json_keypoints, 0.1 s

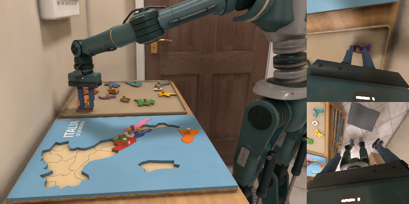R 332 -120 386, 0 0 -100, 0 -100 0, 110. L 417 594 32, 0 0 -100, 76 65 0, 27. Base. Camera -531 973 375, 77 -55 -32, -59 -81 0
{"right": {"points": [331.6, -119.9, 505.9, 331.6, -54.9, 385.9, 331.5, -184.9, 385.8]}, "left": {"points": [417.5, 594.1, 151.8, 435.3, 609.3, 31.8, 399.2, 578.7, 31.8]}, "base": [0.0, 0.0, 0.000]}

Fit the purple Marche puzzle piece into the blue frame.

{"right": {"points": [331.8, -120.1, 505.7, 331.8, -55.0, 385.8, 331.8, -185.0, 385.7]}, "left": {"points": [417.4, 594.0, 147.8, 435.3, 609.3, 27.8, 399.2, 578.7, 27.8]}, "base": [0.1, 0.0, 0.000]}
